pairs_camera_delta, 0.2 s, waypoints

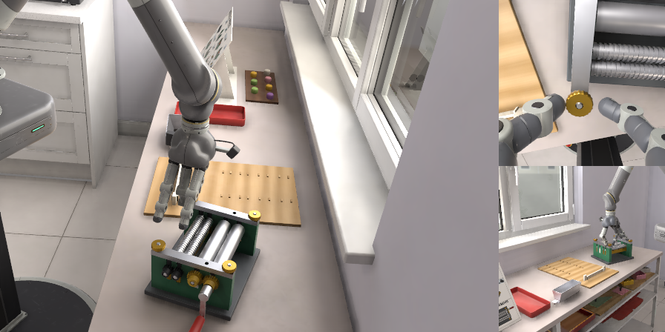R -136 65 1184, -11 83 54, -27 50 -82, 35, tips 0 -30 176, 30 125 157, 0 28 178, -30 121 160. Base. Camera 858, 10 -83 -54

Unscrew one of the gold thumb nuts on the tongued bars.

position x=+0 y=+0 z=+0 grip=-9 thumb thumb_x=+0 thumb_y=+5 thumb_z=+0 index index_x=+0 index_y=+0 index_z=+1 middle middle_x=+0 middle_y=-5 middle_z=+0 ring ring_x=+0 ring_y=+4 ring_z=-3
